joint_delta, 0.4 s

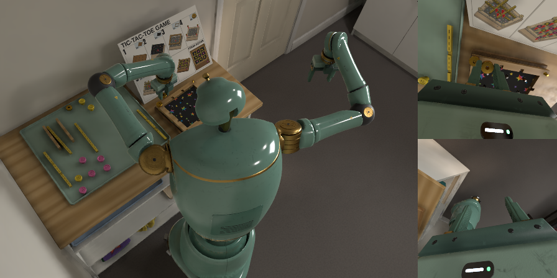R joints 82 88 -39 103 -153 158 -43, 405 -509 204, 0 0 -100, -17 -99 0, 75. L joints 133 30 -120 105 128 -84 122, 532 148 92, 9 5 -99, 50 -86 0, 25. Torso joints 194. Base. Camera -499 257 1386, 50 -17 -85, -23 -97 5

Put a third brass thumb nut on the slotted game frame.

R499500500499502499501500 L450344533315545484484495 B500500500
